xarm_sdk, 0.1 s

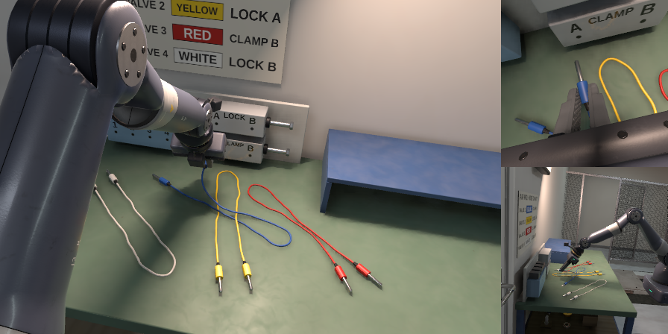R 743 9 63, 57 4 -82, 8 -100 1, 12. Base. Camera 33 -210 555, 82 13 -56, 19 -98 6
arm.set_servo_cartesian([743.3, 9.0, 63.2, 179.5, -34.8, 5.1])
arm.set_gripper_position(97)
base.move(0.0, 0.0, 0.0)

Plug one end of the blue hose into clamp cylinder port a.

arm.set_servo_cartesian([757.9, 7.7, 56.1, 179.9, -34.3, 0.8])
arm.set_gripper_position(3)
base.move(-0.1, -0.2, 0.0)
